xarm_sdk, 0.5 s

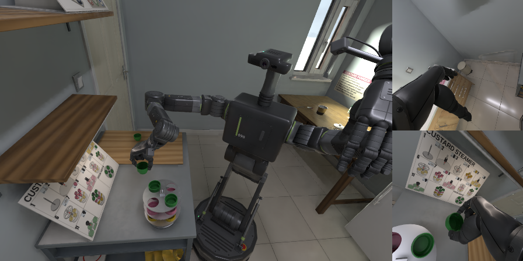R 471 -318 216, 0 0 -100, 35 -94 0, 29, tips 15 16 124, 15 74 125, 7 45 63, -10 42 56, -22 42 51. L 422 244 579, 0 0 -100, -100 0 0, 96, tips 15 12 123, 21 -106 124, 4 -106 125, -13 -107 122, -28 -104 102. Base. Camera 823 132 783, -72 -42 -56, -55 83 9
right.set_servo_cartesian([471.2, -317.5, 216.4, -179.9, -0.1, 20.5])
right.set_gripper_position(254)
right.move_thumb(15.3, 15.9, 124.3)
right.move_index(15.0, 74.2, 125.3)
right.move_middle(6.5, 44.8, 63.0)
right.move_ring(-10.0, 42.1, 56.1)
right.move_little(-21.9, 42.0, 50.5)
left.set_servo_cartesian([421.5, 244.1, 579.3, -179.9, 0.2, -90.1])
left.set_gripper_position(850)
left.move_thumb(15.0, 12.0, 123.1)
left.move_index(21.1, -105.7, 124.2)
left.move_middle(4.0, -106.2, 125.3)
left.move_ring(-12.5, -106.9, 121.5)
left.move_little(-28.1, -104.4, 102.2)
base.move(0.0, 0.0, 0.0)

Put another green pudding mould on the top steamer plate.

right.set_servo_cartesian([528.4, -209.0, 212.4, -180.2, -0.1, 7.8])
right.set_gripper_position(121)
right.move_thumb(15.9, 25.9, 122.6)
right.move_index(16.2, 63.5, 123.4)
right.move_middle(6.5, 44.9, 63.0)
right.move_ring(-10.6, 41.6, 56.8)
right.move_little(-21.6, 42.0, 50.4)
left.set_servo_cartesian([421.4, 245.5, 579.1, -179.8, 0.2, -90.1])
base.move(0.2, 0.1, 0.0)
